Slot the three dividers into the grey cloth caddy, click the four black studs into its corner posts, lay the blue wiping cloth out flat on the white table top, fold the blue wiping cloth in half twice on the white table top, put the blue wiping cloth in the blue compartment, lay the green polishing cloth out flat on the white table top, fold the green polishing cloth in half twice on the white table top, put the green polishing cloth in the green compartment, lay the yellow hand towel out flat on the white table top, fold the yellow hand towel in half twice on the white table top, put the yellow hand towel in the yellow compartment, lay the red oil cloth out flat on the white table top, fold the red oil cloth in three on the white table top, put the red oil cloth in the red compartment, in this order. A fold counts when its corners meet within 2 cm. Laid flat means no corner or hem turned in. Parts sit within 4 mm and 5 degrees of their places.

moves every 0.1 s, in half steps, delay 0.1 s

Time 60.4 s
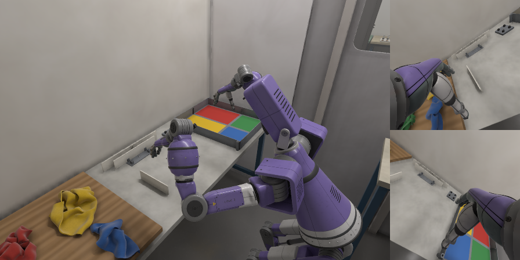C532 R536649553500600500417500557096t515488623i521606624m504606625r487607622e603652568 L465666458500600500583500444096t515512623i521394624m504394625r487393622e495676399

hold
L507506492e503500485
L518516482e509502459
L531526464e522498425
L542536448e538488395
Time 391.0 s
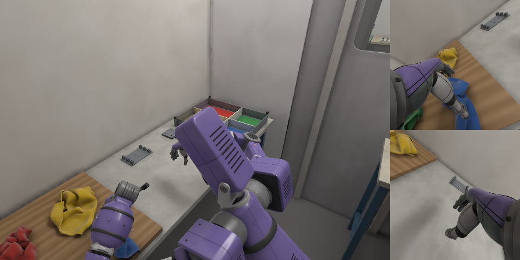C532 R475701496500600500420500560059t515510624i521584625m504584625r487585622e564677499 L420701412500600500580500440096t515512623i521394624m504394625r488394622e429676326

B500504500
B500502500
hold
R500500500
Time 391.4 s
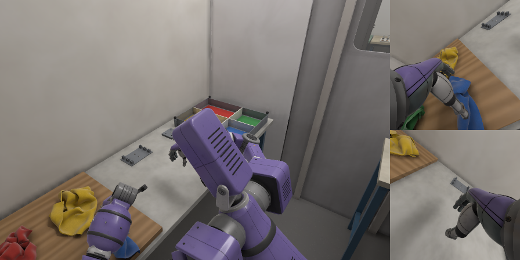C532 R473701494500600500420500560059t515510624i521584625m504584625r487585622e562677497 L419701410500600500580500440096t515512623i521394624m504394625r488394622e428676324

hold
hold
L495500485t500498501i500502501m500502500r500502500
L490502465498502498500i500506501m500503500r500503500
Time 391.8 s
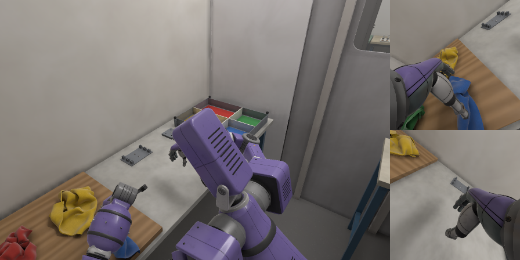C532 R473701494500600500420500560059t515510624i521584625m504584625r487585622e562677497 L419701410500600500580500440096t515512623i521394624m504394625r488394622e428676324

L486504446497502497500t500496501m500505500r500505500
L482504430497504497500t500495501i500506500m500505500r500505500
L477500425497504497500t500493501i500505500m500505500r500505500
L475500426497502495500t500494500i500505500m500505500r500505500
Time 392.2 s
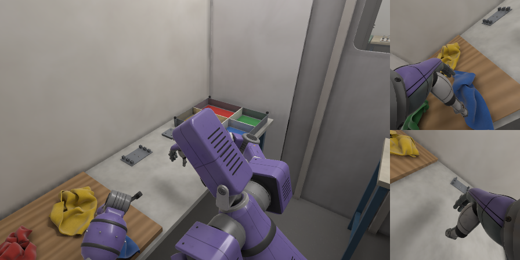C532 R473701494500600500420500560059t515510624i521584625m504584625r487585622e562677497 L416701399502600498579498439093t515508624i521401625m504399625r488399622e432675312

L475502426497502495500t500495500i500506500m500505500r500505500
L477504425497504497500t500494500i500505500m500507500r500507500
L480504427495504497500i500506500
L480504429495502495500t500493500i500506500m500507500r500505500
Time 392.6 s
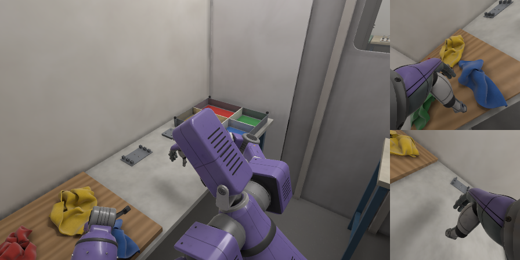C532 R473701494500600500420500560059t515510624i521584625m504584625r487585622e563677497 L411702382505600496577494437079t515501624i521409625m504405625r488406621e440672297

L483502440497502497500t500496500i500506500r500505500
L485502458500502498500t500496500m500505500r500505500
L491500477t500496500m500504500r500505500
hold
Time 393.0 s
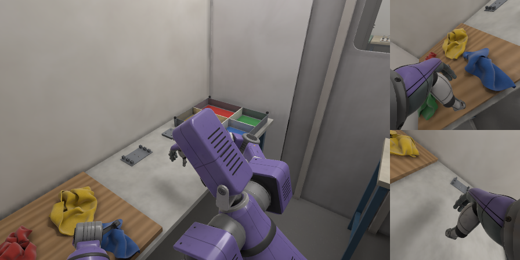C532 R473701494500600500420500560059t515510624i521584625m504584625r487585622e563677497 L407702369507600494576491435066t515495625i521415625m504412625r488412621e448668287

L500500500t500494500i500504500
Lt500499500i501500500
L500502500498502500500t500497500i500502500m500502500
L507504505500508500500t500501500i500498500m500501500
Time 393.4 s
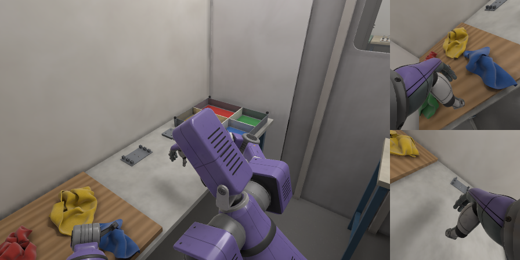C532 R473701494500600500420500560059t515510624i521584625m504584625r487585622e562677497 L407702369507600494576491435058t515490625i521418625m504415625r488415621e448668287

L514506509502516500500t500499500i499500500m500502500r500502500
L521512514502526500500i500500501
L525516519502532500500t500498500i500502500m500502500r500502500
L528516523502536502500t500496500i500503500m500501500
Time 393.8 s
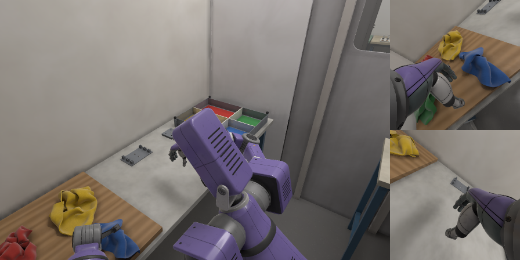C532 R473701494500600500420500560059t515510624i521584625m504584625r487585622e562677497 L410704370507600494568491427057t515489625i521417625m504417625r488417621e449667286

L530516522504536501500t500499500i500501500m500502500r500502500
L529516520504536499500t500496500i500502500
L528518523504536499500t500491499i500505500m500504500r500502500
L528518524504536501500t500499500i500501500m499500500
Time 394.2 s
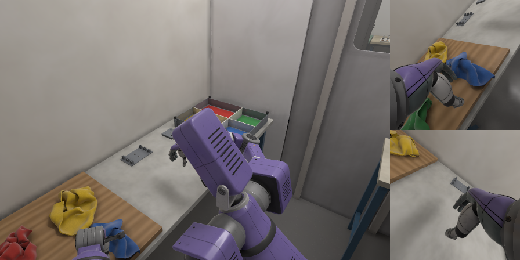C532 R473701494500600500420500560059t515510624i521584625m504584625r487585622e562677497 L416707375504600494545493411053t515487625i521419626m504419625r488418622e449668286

L526518523502536502500t500495500i500504500m500503500r500502500
L526518523502536502500t500503500i501500500m500501500
L526520523504536499500t500501500i500501500m500503500r500502500
L526520523504536499500r500502500
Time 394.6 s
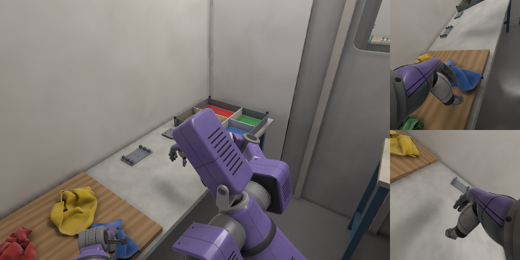C532 R473701494500600500420500560059t515510624i521584625m504584625r487585622e562677497 L422711380502600496519495402044t515482624i521423626m504421625r488420622e447670289

L526520523502536500500t500499500i500501500m500502500r500503500
L527518521502536502500t500496500i500503500e485508518
L529518520504536501500t500498500i500502500m500502500
L527518521504536499500t500495500i500503500r500501500
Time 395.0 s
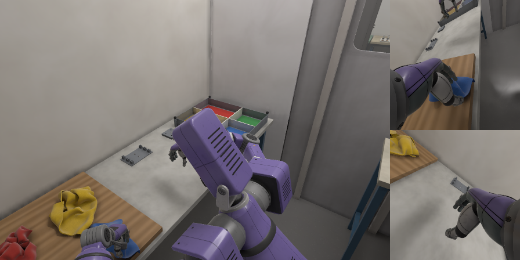C532 R473701494500600500420500560059t515510624i521584625m504584625r487585622e562677497 L428716385501600497491497400043t515482624i521424626m504424625r488423622e444673292

L527518519502534500500t499500500i500501500m500502500r500502500
L522514518502530500500t500501500m500501500
L515510513502520500500t500501500
L507504505502510500500
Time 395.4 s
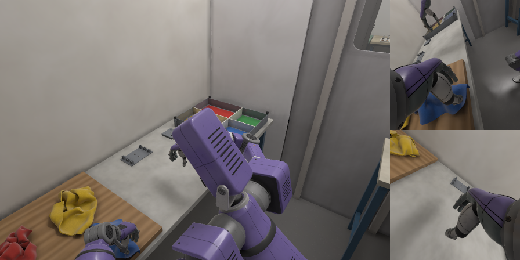C532 R473701494500600500420500560059t515510624i521584625m504584625r487585622e562677497 L433719390500600500466500406039t515480624i521426626m504426625r488425622e440676297

hold
hold
L500500500
L500502502m500501500
L503508503498504500500
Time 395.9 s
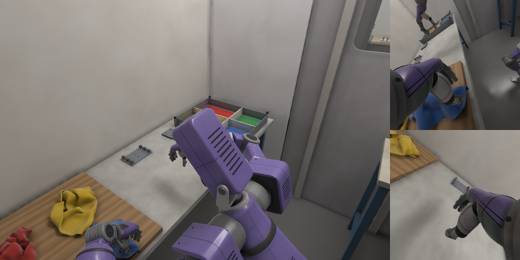C532 R473701494500600500420500560059t515510624i521584625m504584625r487585622e562677497 L434720390500600501462501407039t515480624i521426626m504426625r488425622e440677298

L507518505498508500500t500498500i500502500m500502500r500502500
L509528504500512500500t500495499i500503499m500501500
L509532502500514500500t500499500i500501500m500501500
L509532502500510500500
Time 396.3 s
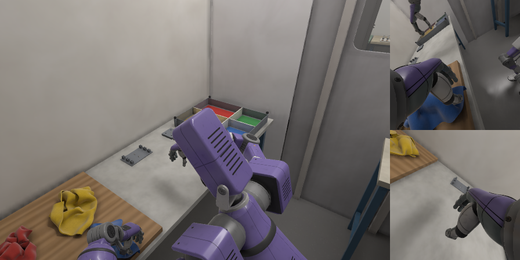C532 R473701494500600500420500560059t515510624i521584625m504584625r487585622e562677497 L436724391500600500456500410035t515478624i521428625m504427625r488427622e439679299

L505528503
L500522502
L498514498
L500508498
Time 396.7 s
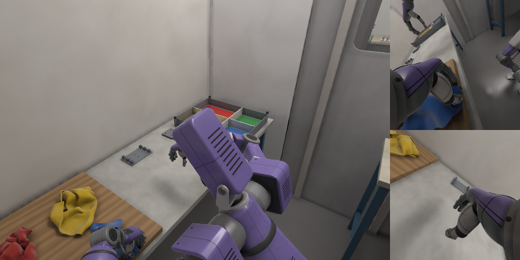C532 R473701494500600500420500560059t515510624i521584625m504584625r487585622e563677497 L436730392500600500453500412036t515479624i521427626m504428625r488427622e439681300

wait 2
Lt500499500i500502500m500501500r500502500
Lt500495500i500505500m500505500r500505500
hold
Lt500495500i500506500m500505500r500505500
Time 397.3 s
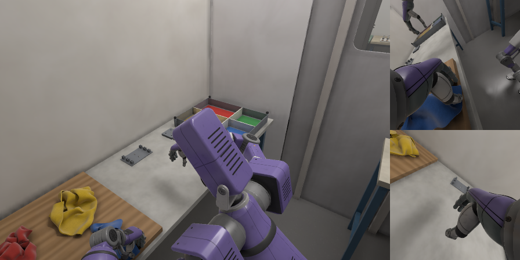C532 R474701494500600500420500560059t515510624i521584625m504584625r487585622e563677497 L436730392500600500453500412032t515477624i521429626m504430625r488430622e439681300

Lt500496500i500506500m500505500r500505500
Lt500496500i500507500m500505500r500505500
Lt500496500i500507499m500505500r500505500
Lt500501500i500507500m500505500r500505500
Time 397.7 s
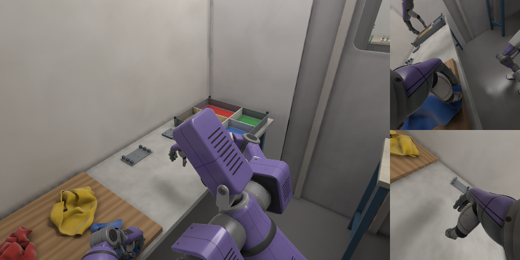C532 R473701494500600500420500560059t515510624i521584625m504584625r487585622e562677497 L436730391500600500453500412021t515472624i521436626m504437625r488436622e439681300

Li500506500m500505500r500505500
L500500502i500505500m500505500r500505500
L497490503i500507500m500505500r500505500
L495476503i500506500m500505500r500505500
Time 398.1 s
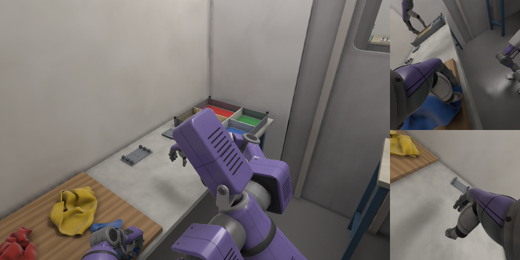C532 R473701494500600500420500560059t515510624i521584625m504584625r487585622e563677497 L436730392500600500453500412015t515473624i521443626m504443625r488442622e439681300

L497462503i500507499m500505500r500505500
L497456503i500507498m500505500r500505500
L497456503m500505500r500505500
L495456503m500505500r500505500e493484506
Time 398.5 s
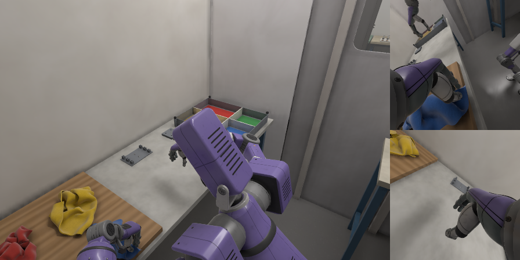C532 R473701494500600500420500560059t515510624i521584625m504584625r487585622e562677497 L435722392500600500453500412008t515473624i521451625m504449625r488448622e438680301

L495456505t500491499m500501499r500504500
L495458505t502476493i499508496m500504497
L497468505t500494500i500497501m500498500r500497500
L497480503t500498501
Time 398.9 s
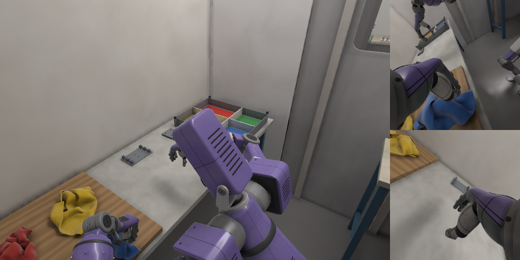C532 R473701494500600500420500560059t515510624i521584625m504584625r487585622e562678497 L434713393500600500453500412000t515463623i521454624m504453624r488453622e437677303

Lt500499501
L500498500t500496501
Lt500495500
Lt500495500
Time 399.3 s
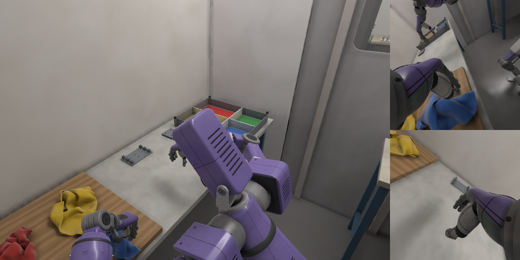C532 R473701494500600500420500560059t515510624i521584625m504584625r487585622e562678497 L434711393500600500453500412000t515462625i521450625m504450625r488449622e436677303

L500502500t500503500i500490501m500492500r500492500
L500510498t500505500i500489501m500491500
L499520496t500503500i500496500m500495500r500495500
L499530496t500506500i500495499m500493500r500494500
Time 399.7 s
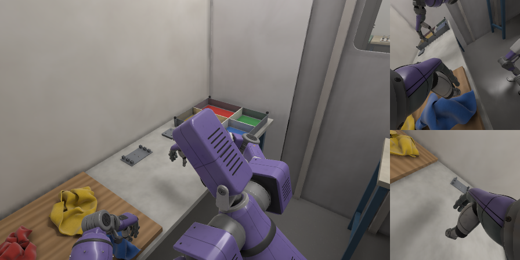C532 R473701494500600500420500560059t515510624i521584625m504584625r487585622e562678497 L434712393500600500453500412007t515464625i521441626m504443625r488442622e436677303

L499534496t500503500i500499499m500496500r500496500
L497536497t500509500i500492500m500491500r500491500
L497538495t500503500i500498500m500498500r500498500
L497536497t500507500i500493500m500494500r500494500
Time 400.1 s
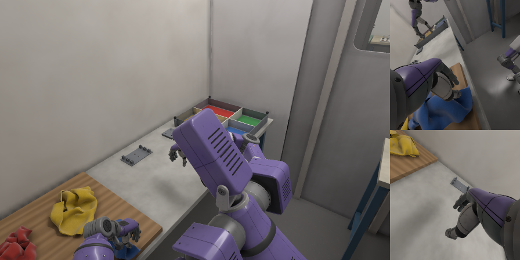C532 R473701494500600500420500560059t515510624i521584625m504584625r487585622e562678497 L434720392500600500453500412018t515470625i521436626m504436625r488435622e437679302

L497532497t500510500i500490500m500490500r500490500
L499528496t500515500i500485500m500485500r500486500
L502526498t501515500i500485500m500485500r500488500
L500524500r500490499
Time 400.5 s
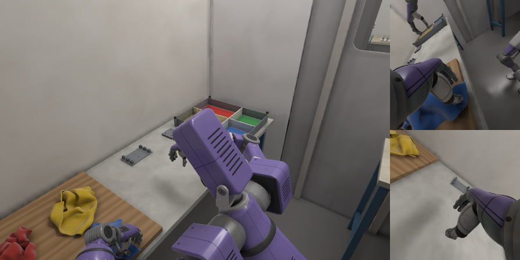C532 R473701494500600500420500560059t515510624i521584625m504584625r487585622e562678497 L433727391500600500453500412043t515482625i521424626m504424625r488424622e438680301

L500520502
L500516502
L502510500t500501500r500499500
hold
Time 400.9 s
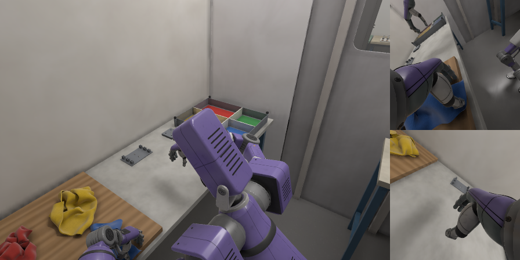C532 R474701494500600500420500560059t515510624i521584625m504584625r487585622e562678497 L433730392500600500453500412057t516489625i521417625m504417625r488416621e438682301

hold
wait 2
Lt500497500i500501500m500501500r500506500
Lt501489499i500506500m500503500
Lt501480497i500511499m500505499
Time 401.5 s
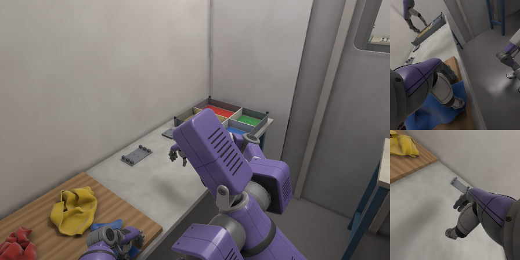C532 R474701494500600500420500560059t515510624i521584625m504584625r487585622e562678497 L434730392499600500453499412057t515489624i521417625m504417625r488419621e438682301

Lt502475496i500514499m500507499r500502500
Lt501478496i500514498m500508499r500504500
Lt499512502i500498501m500501501r500500501
Li500494501r500499500
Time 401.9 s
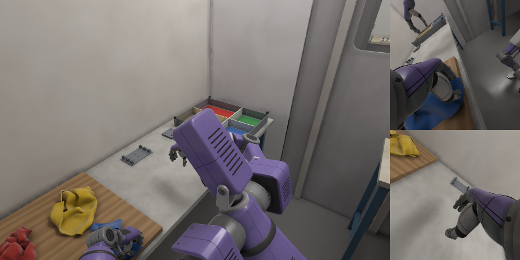C532 R474701494500600500420500560059t515510624i521584625m504584625r487585622e562678497 L434730392500600500453500412021t516464621i521430624m504425624r488424621e439682301

Lt499518503i500490501
Lt500508501i500495500m500501500r500502500
Li500498501m500502500
Lt500504501i500501501
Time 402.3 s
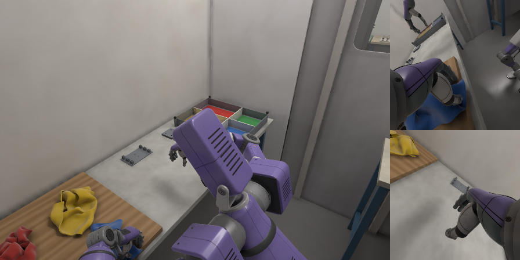C532 R474701494500600500420500560059t515510624i521584625m504584625r487585622e562678497 L434730392500600500453500412041t515480624i521422625m504424625r488423622e439682301

Li500499500
Lt500498500i500505499m500503500r500503500
Lt501496500m500501500r500505500
Lt501485497i500510498m500504499
Lt502474493i499514497m500507498r500504500
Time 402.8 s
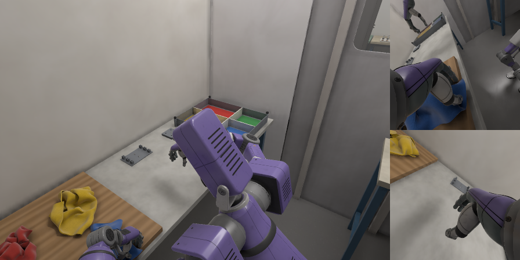C532 R474701494500600500420500560059t515510624i521584625m504584625r487585622e562678497 L434730391500600500453500412038t515480624i521427625m504427625r488428622e439681301

L500506502t502478494i500511498
Lt501489497m500505499r500504500
Lt499519505i501491503m500496502r500497500
Lt498518506i500491503m500497503r500499500
